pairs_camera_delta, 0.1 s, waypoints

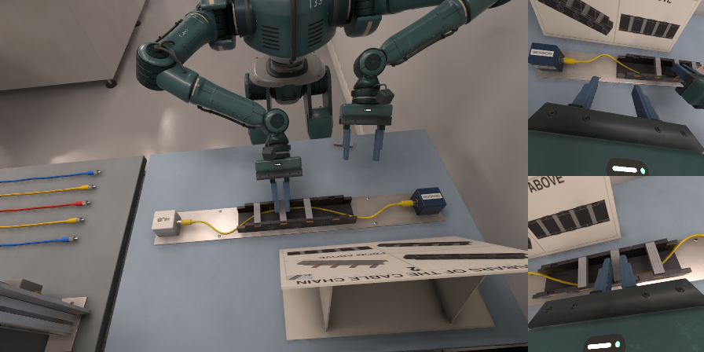R 45 77 696, 10 99 5, -100 9 3, 15. L 237 -51 683, -2 98 20, -99 -4 11, 60. Base. Camera 673, -8 -57 -82

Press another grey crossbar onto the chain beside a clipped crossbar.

R: position x=+1 y=+4 z=+7 rotation rx=-0.9 ry=+0.3 rz=-0.1 grip=-15 | L: position x=+0 y=+0 z=+0 rotation rx=-0.1 ry=-0.1 rz=-0.6 | base forward=+0 left=+0 turn_left=+0.0
